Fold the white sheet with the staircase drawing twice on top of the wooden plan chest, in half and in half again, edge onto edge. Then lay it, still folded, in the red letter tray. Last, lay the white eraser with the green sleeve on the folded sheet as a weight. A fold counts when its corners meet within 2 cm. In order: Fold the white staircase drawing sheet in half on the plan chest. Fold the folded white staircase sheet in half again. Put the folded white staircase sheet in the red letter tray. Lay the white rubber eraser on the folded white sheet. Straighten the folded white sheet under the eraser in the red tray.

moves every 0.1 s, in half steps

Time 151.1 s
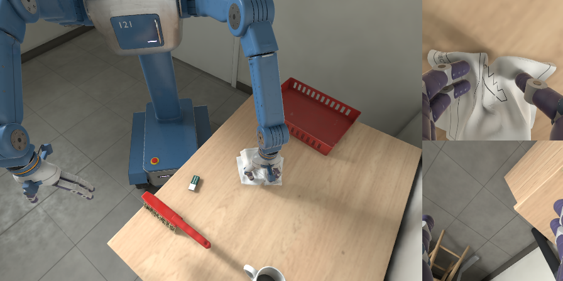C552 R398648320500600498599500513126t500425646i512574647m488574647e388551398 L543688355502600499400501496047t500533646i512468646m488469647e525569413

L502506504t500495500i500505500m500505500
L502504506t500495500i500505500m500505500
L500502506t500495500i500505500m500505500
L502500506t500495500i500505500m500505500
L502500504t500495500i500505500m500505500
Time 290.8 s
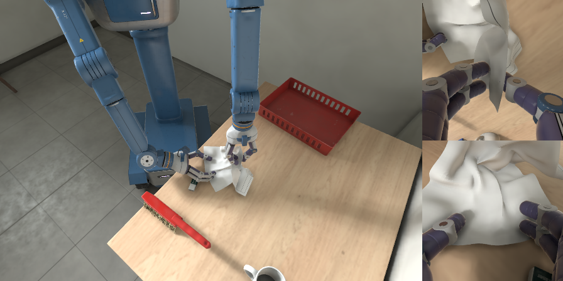C552 R497693369592540506511488401059t500461645i512537647m488538646e414604408 L523666361502599486599500513006t500511646i512489647m488486646e516536412

Lt500495500i500506500m500504500
Lt500495500i500506500m500504500
Rm500498500 Lt500495500i500506500m500505500
Lt500494499i500506499m500505500
Lt500494499i500507499m500506500
Lt500498498m500507499
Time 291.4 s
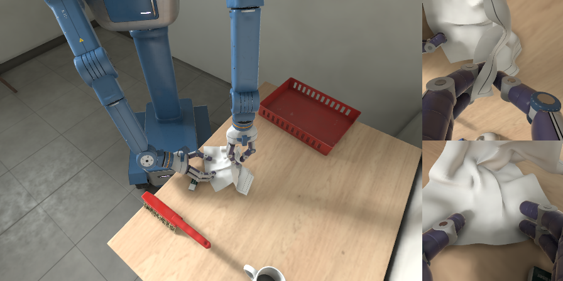C552 R497693369592540505511488401059t500461645i512537647m488537647e414604408 L523666361502599486599500513000t500507647i512494648m488490648e516536412

Lt500498498i500504498m500508499
Lt500497498m500509499
Rm500499500 Lt500494498i500506498m500504498
Lt500489495i500509496m500506496
Lt500485494i500512495m500509495
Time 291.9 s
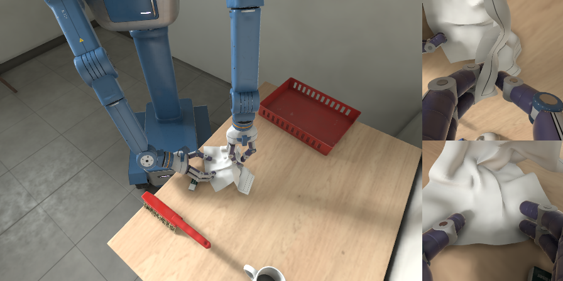C552 R497693369592540506511488401059t500461645i512537647m488538647e414604408 L523666361502599486599500513000t500509647i512495648m488493648e516536412

Lt500485493i500513494m500510495
Lt500485493
hold
hold
hold
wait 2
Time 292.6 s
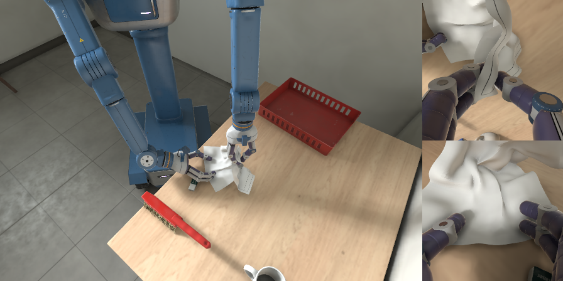C552 R497693369592540506511488401059t500461645i512537647m488538647e414604408 L523666361502599486599500513000t500509647i512495648m488493648e516536412

L504498506500498500500
L514496520504488506500
Rm500499499 L525494534508478514500
L531492542510472518500
L533492545510470518500
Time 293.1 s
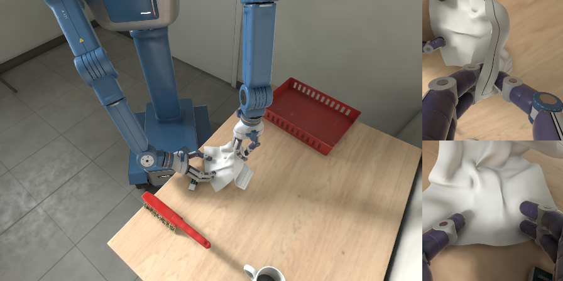C552 R497693370592540506512488401059t500461645i512537647m488538646e414604408 L527665367493599491595509529000t500508647i512495648m488493647e523535416

Rm500499500 L533494545510470518500
L535496545510470518500
L537498549508468518500
L539500551504470518500
L539502553500472518500
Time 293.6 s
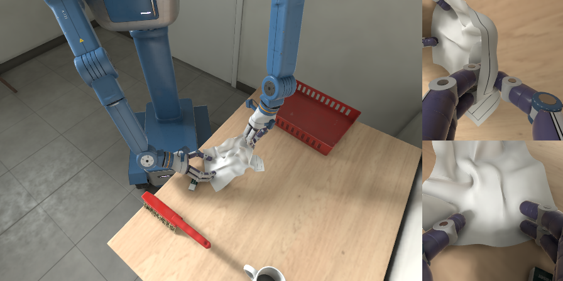C552 R497693370592540506512488401059t500461645i512537647m488538646e414604408 L535665378479598493582521553000t500507646i512496648m488495647e541537427

L541504553496474518500
Rm500498501 L541506553496474518500
L539508555496474518500
L535506551496476516500
L531502544498482514500
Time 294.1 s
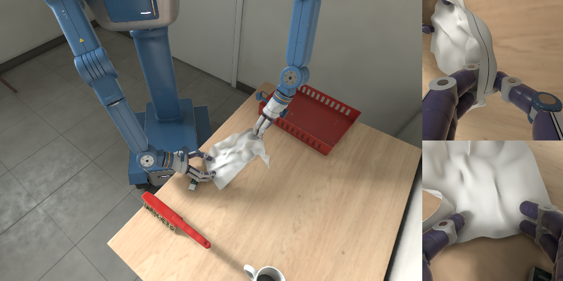C552 R497693370592540506511488401060t500461645i512537647m488538647e414604408 L543668389465592481562538569000t500507646i512495649m488495646e559544447

L520496530500490508500
L510492518
hold
hold
hold
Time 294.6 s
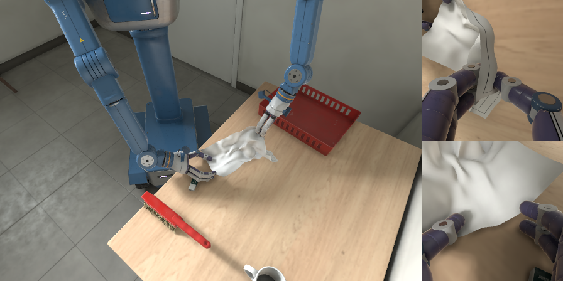C552 R497693370592539506511488401060t500460646i512537647m488538647e414604408 L546668392463590479558540571000t500507646i512495648m488495646e562546452

Rt500501501
Rm500499500
Rt500501500 L502492512500500500500
R494490514t500494500i500507500m500505500
R492484514500498502500t500493499m500506499
R490478514498496502500t500492499m500507499
R490470512494494498500t500494499
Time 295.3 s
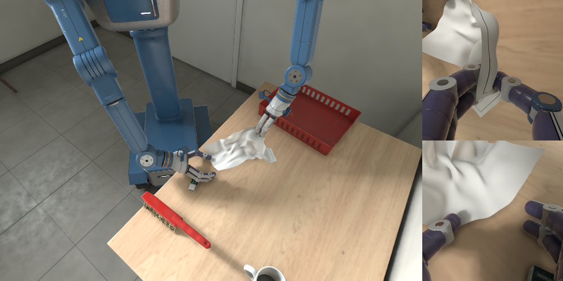C552 R496692370591541507513488402071t500455645i512543647m488543646e414602407 L546669392463590478558541571000t500507646i512495648m488495646e562547452

R490464510492490494500t500499500m500501500 L502492510
R490466508490490492500t500502500 L504494502502506498500
R490472508490490494500 L506498488502512498500
R492480510494494496500 L504504474500518500500
L501508466500524500500
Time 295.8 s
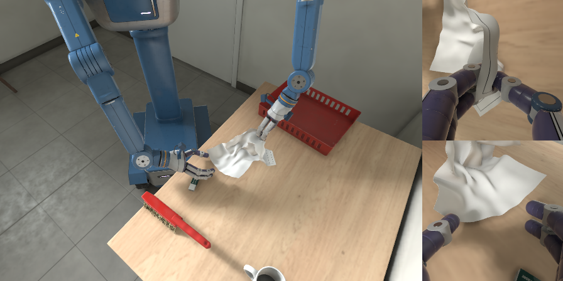C552 R495687369592538511519479404072t500455645i512544647m488544646e414598404 L546670387461590482563540566000t500507646i512495648m488495646e558547443

L499508462500526498500
L499508460498524498500
L497508464498524500500
L495508468500522500500
L496506476500518500500
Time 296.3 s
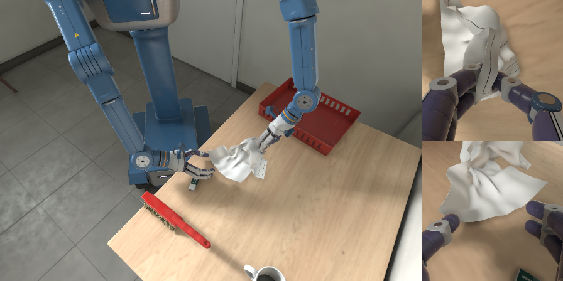C552 R495687369592537511519479404072t500455645i512544647m488544646e414598404 L545673376458590491577540549000t500507646i512496648m488495646e546553427

L496502484500512498500
L498500494500506498500
hold
hold
hold
hold
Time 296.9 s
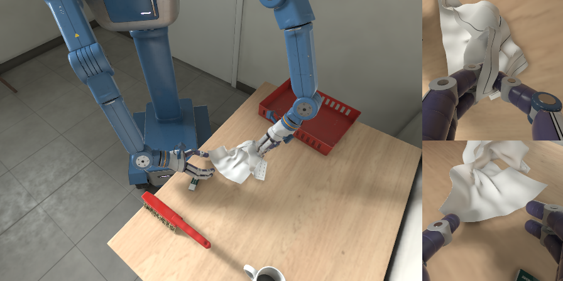C552 R495687369592537511519479404072t500455645i512544647m488544646e414598405 L545674373458591494580540545000t500507646i512496648m488495646e544555424

L502496506
R496488512
L502496508
hold
L502496506
hold
L500496504500500500500
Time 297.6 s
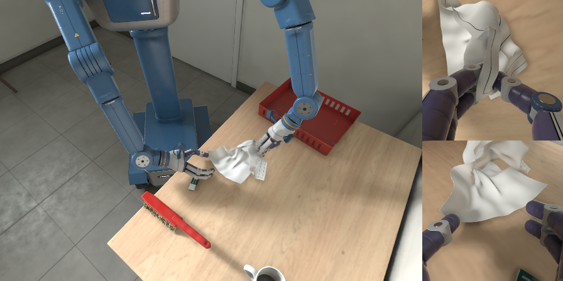C552 R495687369592537511519479404072t500455645i512544647m488544646e414598404 L545674373458591494580540545000t500507646i512496648m488495646e544555424

L498496500500504500500
L494496494500510500500
L488496484500520498500
L482496476500528498500
L480498476500526500500
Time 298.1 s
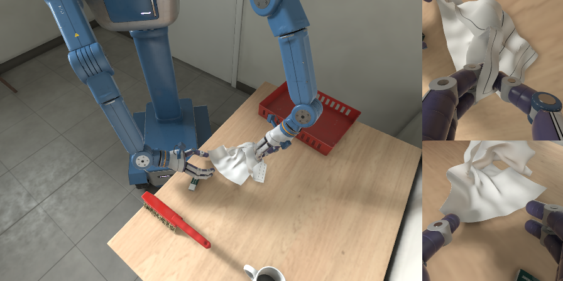C552 R495687369592537511519479404072t500455645i512544647m488544646e414598404 L541673368458591501586540531000t500507646i512496648m488495646e539558420

L480496480500522500500
L480496482500522500500
L480496482500522500500
L480496484500520500500
L478496486500520500500
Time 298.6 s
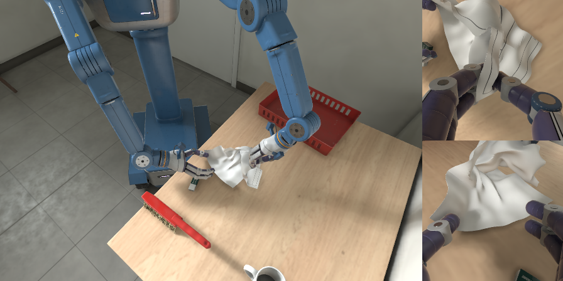C552 R495687369592537511519479404072t500455645i512544647m488544646e414598404 L537674363458590509590540514000t500506646i512496648m488495646e532565414

L474498490500522500500
L470498496500520500500
L466496503500514500500
L466498511502508500500
R496488512 L474498514502504500500
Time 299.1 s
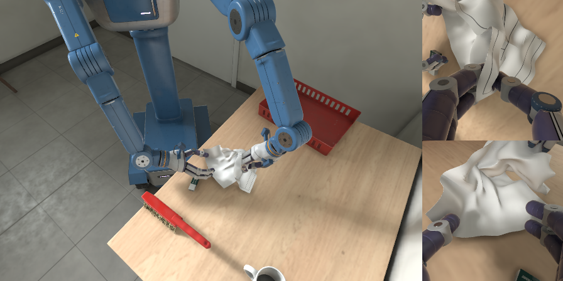C552 R495687369592537511519479404072t500455645i512544647m488544646e414598404 L530674358460590516592540500000t500506646i512497648m488495646e525569411

L482498518
hold
hold
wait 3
L492500520
hold
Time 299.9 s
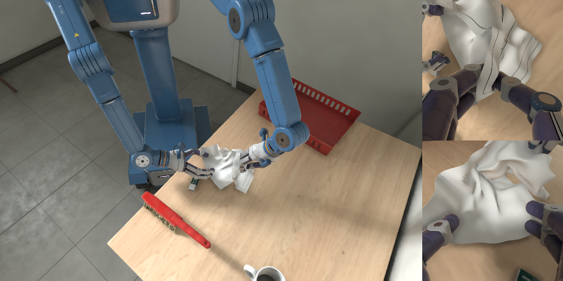C552 R495687369592537511519479404072t500455645i512544647m488544646e414598404 L528674358461590516592540499000t500506646i512497648m488496646e524569410

hold
L492498516500500500500
L490494512496504498500
L486488506490510496500
L482484502486516496500
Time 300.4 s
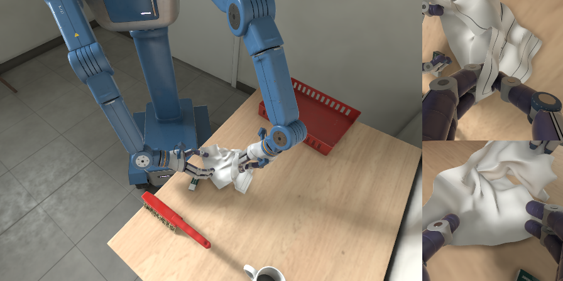C552 R495687369592537511519479404072t500455645i512544647m488544646e414598404 L527673358462592514592539494000t500506646i512497648m488496646e524565410

L480484502484520494500
L480484500482522494500
L480484498482520496500
L484486502484518498500
L488490504486514498500
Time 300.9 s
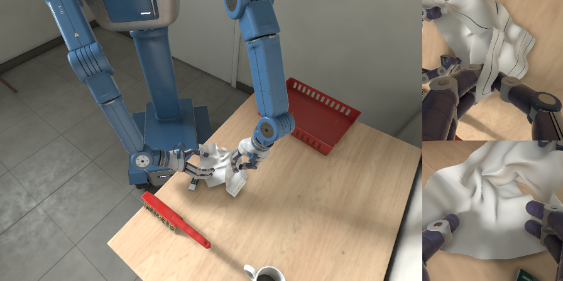C552 R495687369592537511519479404072t500455645i512544647m488544646e414598404 L522670356468594507590533472000t500506646i512497648m488496646e522555410

L494492504492508498500
hold
L500496504
hold
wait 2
L500498504
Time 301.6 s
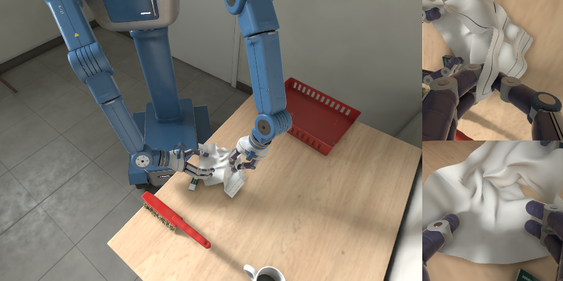C552 R495687369592537511519479404072t500455645i512544647m488544646e414598404 L521669356468595505589531467000t500506646i512497647m488496646e521553410

hold
L500496504
L500496504
hold
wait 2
R500498512506504502500
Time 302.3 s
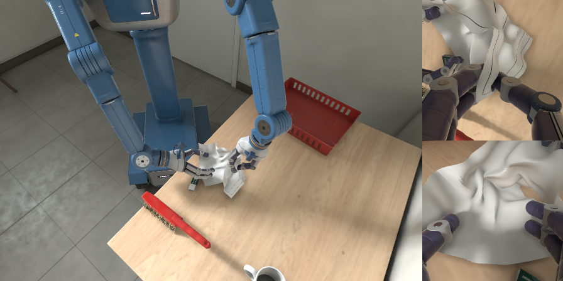C552 R495687369592537511519479404072t500455645i512544647m488544646e414598404 L521669356468595505589531467000t500506646i512497647m488496646e521553410

R502508514512510504500
R502510514512512504500
R500508514510510504500
R500504514508508502500
R498502512504506502500
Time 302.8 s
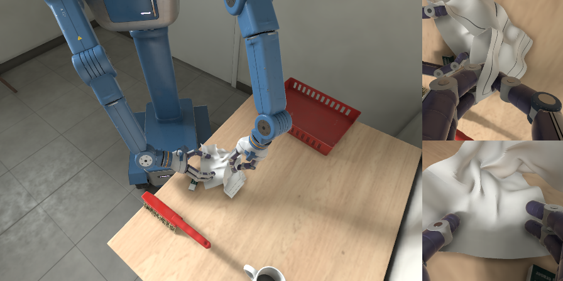C552 R496692370592540507512490401072t500455645i512544647m488544646e414602407 L521669356468595505589531467000t500506646i512497647m488496646e521553410

R496498512
R496492512500500500500
hold
hold
hold
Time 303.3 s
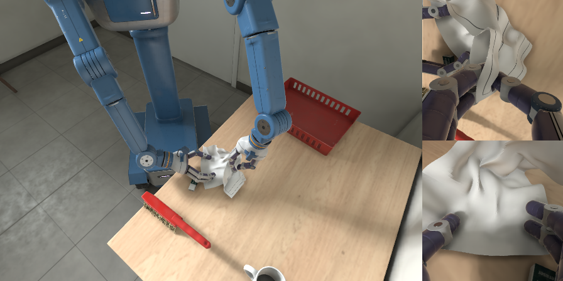C552 R496693370591540506511490401071t500455645i512544647m488543646e414603408 L521669356469595504589531467000t500506646i512497647m488496646e521553410

Rt500500501
Rm500502501
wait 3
Rm500503501
L504498508498498498500
L510498526496488496500
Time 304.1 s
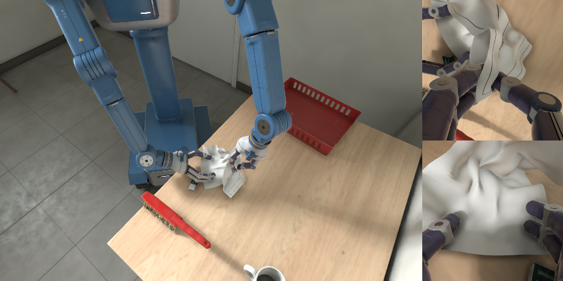C552 R496693369591540506511490401072t500455646i512544647m488543647e414603408 L521669356469595504589531467000t500506646i512497648m488496646e521552410

R496494516t500501500 L517498544494478492500
Rt500501499m500504500 L519498552492474490500
R494494516 L519498552492474488500
L519500552492474488500
L519500552494474488500
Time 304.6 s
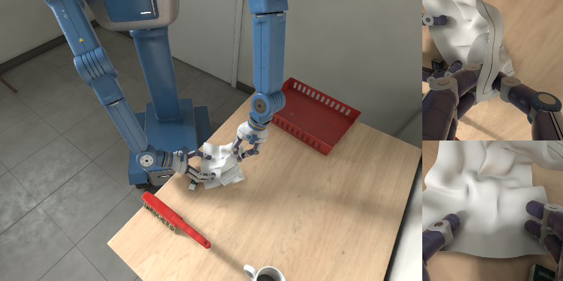C552 R496693370592540506511489401071t500455645i512544647m488544646e414604408 L525669368478597491597521486000t500506646i512496648m488496646e529541417

L519498550494476490500
Rm500504501 L519496544496480492500
L512496528498488494500
L506498512
hold
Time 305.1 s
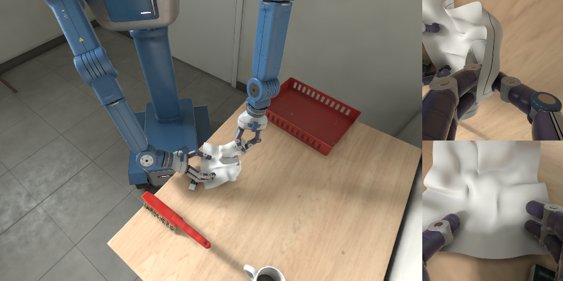C552 R496693370592540506511489401071t500455645i512544647m488544647e414604408 L528669376485598484599515500000t500506646i512496648m488496646e535537422

hold
hold
hold
Rt500500501 L506498504
hold
hold
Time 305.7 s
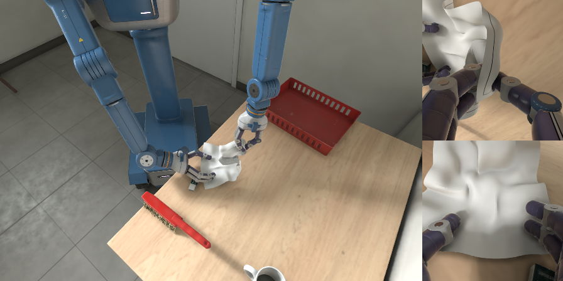C552 R496693370592540506511489401071t500455646i512544647m488544647e414604408 L528669376485598484599515499000t500506646i512496648m488496646e535537422

Rm500504500 L504500506502500498500
Rt500499500 L496502510512506492500
L488504512522512482500
L484506512526514476500
L484508512526514476500
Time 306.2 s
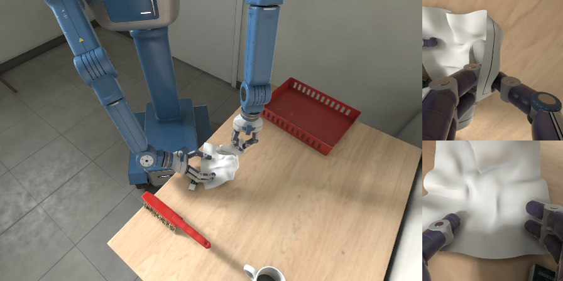C552 R496693370592540506511489401071t500455646i512544647m488544647e414604408 L526670377495600497600505493000t500506646i512496648m488496646e525537416

L484508514528516476500
L484508514526516476500
L482510516518518478500
L482512518510520478500
L484514520500524476500
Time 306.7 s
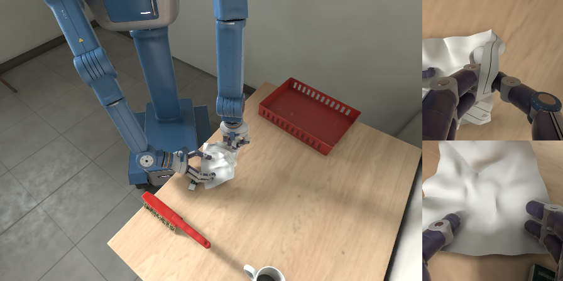C552 R496693370592540506511489401071t500455646i512544647m488544647e414604408 L521673381517598514596487477000t500506646i512496648m488496646e507540408

L486514522492526476500
L484514524490528476500
L484516524490528478500
L484516522488528478500
L484518522486528478500
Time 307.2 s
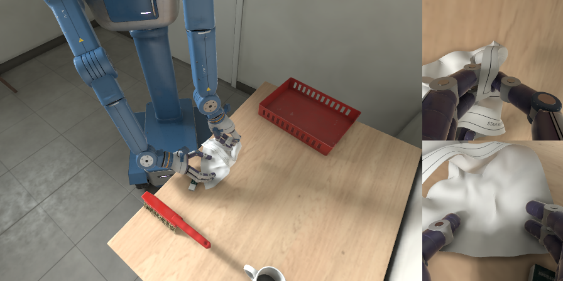C552 R496693370592540506511489401071t500455646i512544647m488544647e414604408 L517676385538592498583465456000t500506646i512496648m488496646e491542406

Rt500498500 L484518522484528480500
Rt500498499 L484516520482528484500
L484516516480528490500
L484518514478530492500
Rt500499500 L482518516478530492500
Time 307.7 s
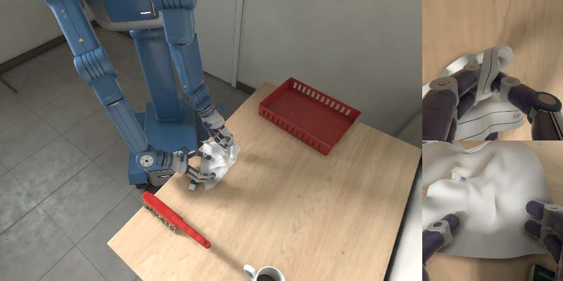C552 R496693370592540506511489401072t500455645i512544647m488544647e414604408 L513680388546584472564447444000t500505645i512496648m488496646e479550405

L482518516478530490500
L482518514478530490500
Rm500505500 L484516512480528492500
Rt500499501 L490510508486518496500
hold
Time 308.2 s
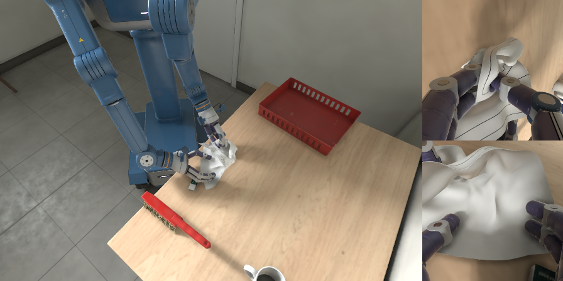C552 R496693370592540506511489401072t500455645i512544647m488544647e414604408 L508684390542575448546433441000t500505645i512496648m488496646e478562404

hold
Rm500504500
L502500500502498500500
L508494496508488504500
L514488492516478508500
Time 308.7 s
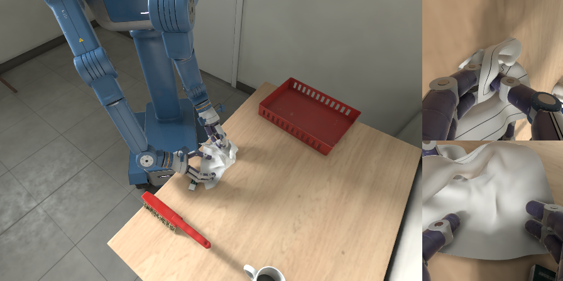C552 R496693370592540506511490401072t500455646i512544647m488544646e414604408 L509683390543576452550435442000t500505645i512496648m488496646e478561404

L516484490520472508500
L518484492522470508500
L516484492522470508500
L518484494522472508500
Rt500499500 L518484494520472510500
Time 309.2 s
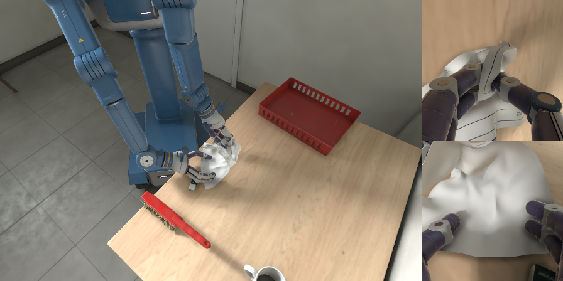C552 R496693370592540506511490401072t500455646i512544647m488544646e414604408 L514679387546586480569451446000t500505645i512496648m488496646e480548405

L518484494520472512500
L520486494518472514500
Rm500503501 L522486492514472518500
L522486494512472520500
L522486492512474518500
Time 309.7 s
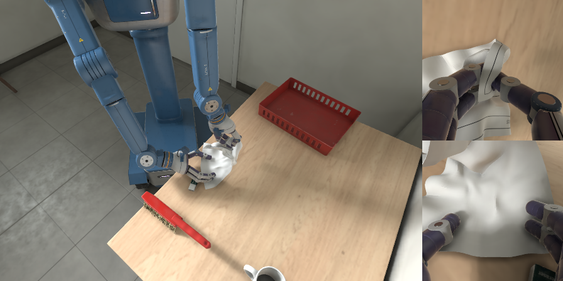C552 R496693370592540506511490401072t500455646i512544647m488544647e414604408 L518675384534594503587470461000t500505645i512496648m488496646e493541406

L522488490512474520500
Rm500503500 L520488490512474520500
L522486488510472520500
L522486490510474520500
Rt500499499 L524486488504472522500
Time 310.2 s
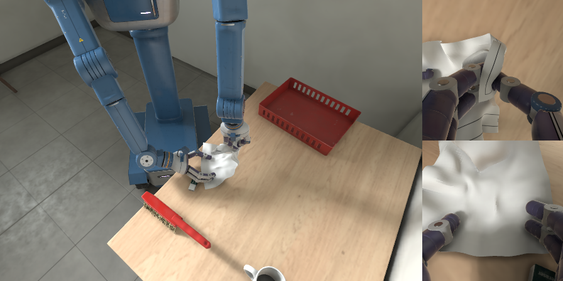C552 R496693370592540506511490401072t500455646i512544647m488544647e414604408 L523672380513598517598490482000t500506645i512496648m488497646e508540409

L526486488498472520500
L530484486496472520500
L528486490496474518500
Rt500500501 L518492494498484510500
hold
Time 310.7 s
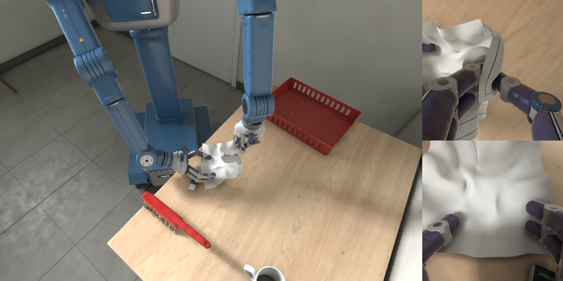C552 R497693370592540506511489401073t500454645i512544647m488544646e414604408 L528669377495599515600505502000t500506645i512496648m488497646e522541413

L502500502500500500500
Rm500502500
hold
hold
Lt500495496i500506496m500501498
Lt500506499i500494498m500491500
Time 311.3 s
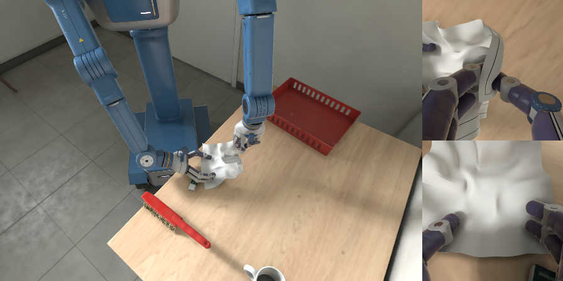C552 R496693370592540506511490401072t500455646i512544647m488544646e414604408 L528669376495599515600505502000t500506645i512496648m488497646e522541413

Lt500513500i500486499m500485501
Lt500515501i500485500m500484502
Rt500501500 Lt500510501m500490501
Rm500501501 Lt500504500i500496500
Lm500499500
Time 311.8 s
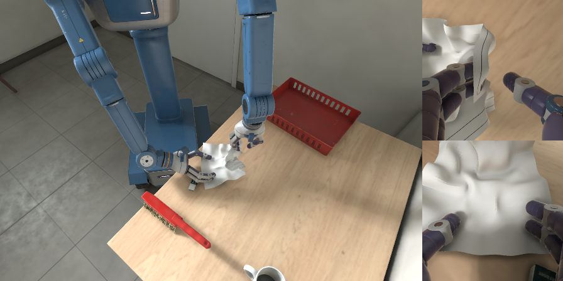C552 R496693370592540506511490401072t500455646i512544647m488545646e414604408 L528669376495599515600505502022t500520646i512481647m488481647e522541413

hold
L502498504
hold
hold
Rm500501500 L502496504
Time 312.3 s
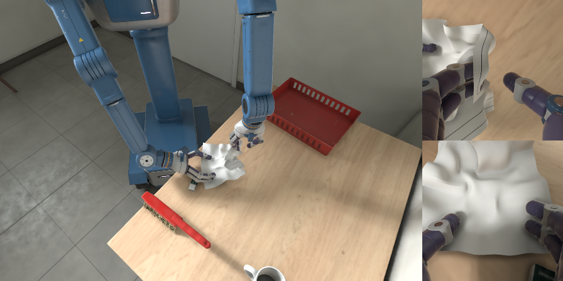C552 R496693370592540506511489401072t500455646i512544647m488544647e414604408 L528669377495599515600505502022t500520645i512481647m488481647e522540413

L502490504
L502482502
L504472502
L504460502500496500500
L508450502500486500500
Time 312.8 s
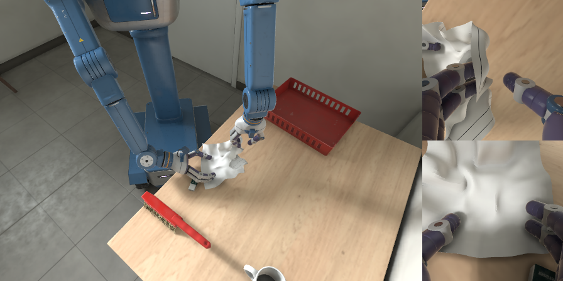C552 R496693370592540506511490401072t500455646i512544647m488544647e414604408 L528664376495599515600505502022t500520645i512481647m488481647e523536415

L516446498500474500500
L524450494502466500500
Rm500500501 L526458492502466500500
Rm500500501 L518474496502478498500
Rm500499500
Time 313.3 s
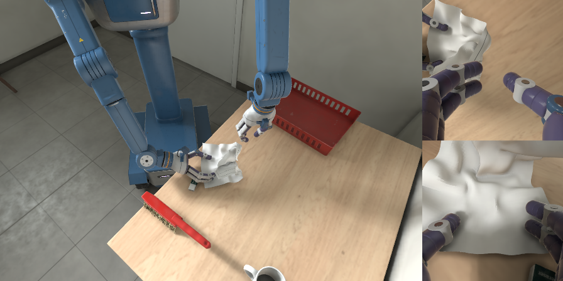C552 R496693370592540506511489401072t500455646i512544647m488544647e414604408 L532651374491599513596506526022t500520645i512481647m488481647e527529421

Rm500500499 L504500502500498500500
Rm500500499
Rm500499500
Rm500500501
hold
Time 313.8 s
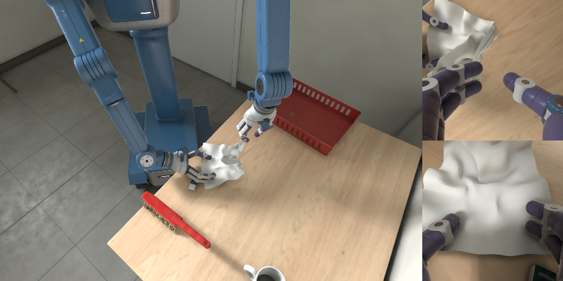C552 R497693370592540506511490401072t500455646i512544647m488544646e414604408 L532651374490599513596506528022t500520645i512481647m488481647e528529421

Rm500499501
hold
hold
hold
hold
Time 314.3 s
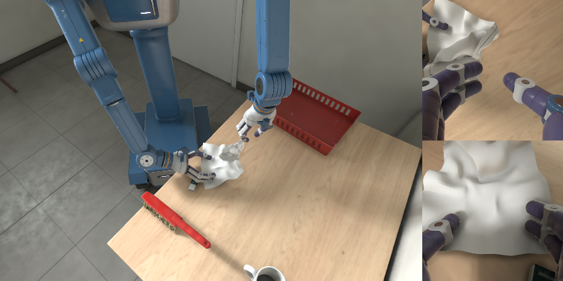C552 R496693369592540506511489401072t500455646i512544647m488544647e414604408 L532651374491599513596506528022t500520645i512481647m488481647e527529421

L510500502502484498500
L518502498506470500500
L522502498506464500500
L522502498506462500500
L522502500506462500500
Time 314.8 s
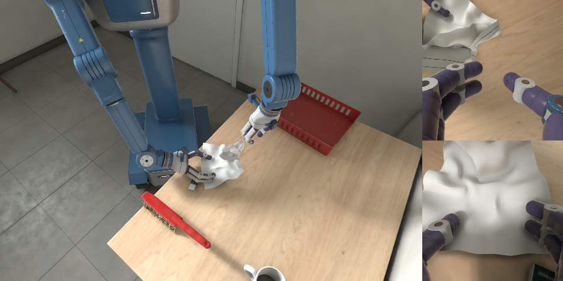C552 R496693369592540506511489401072t500455646i512544647m488544647e414604408 L536652373487598514586504550022t500520645i512481647m488481647e530532421

L522504500504462500500
L520504500504464500500
Rm500499500 L522502498506462500500
L520504500506464500500
L518506500506464500500
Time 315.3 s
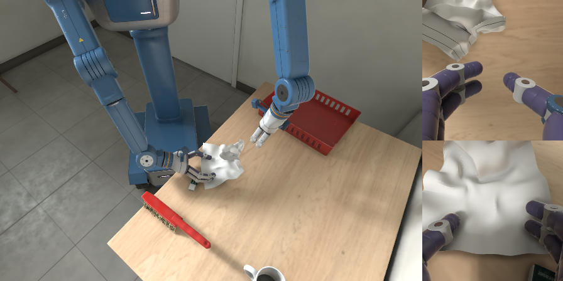C552 R497693369592540506511489401072t500455646i512544647m488544647e414604408 L540653372482597514564501577022t500520645i512481647m488481647e534536422

Rt500501499 L516508500504464504500
L514508502502464510500
L512510504500466512500
L512510504500466514500
L512510502500466514500
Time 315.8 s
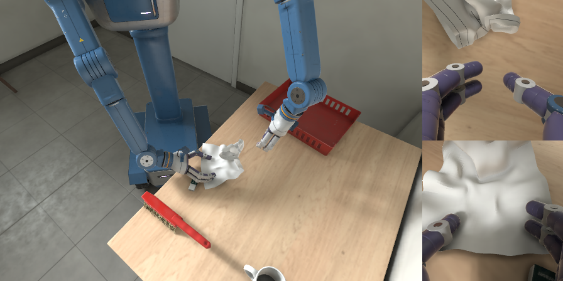C552 R497693369592540506511489401071t500455645i512544647m488544646e414604408 L543655371471595509540503592022t500520645i512481647m488481647e539541423

Rt500500501 L510512504500464516500
L508512504500466516500
L508514504500466516500
L508514504500466514500
L508514506500466514500
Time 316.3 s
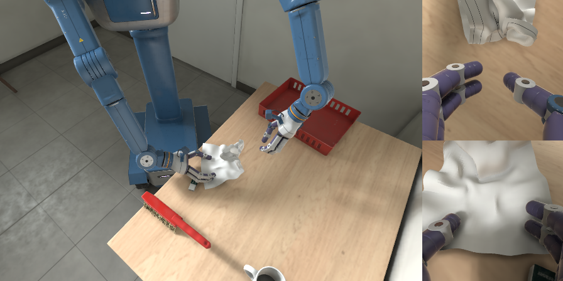C552 R497693369592540506511489401071t500455645i512544647m488544646e414604408 L544659370455589496505507600022t500520645i512481647m488481647e544547426

L508514506500466516500
L508512504500468514500
L506506504500478508500
L504500504
hold
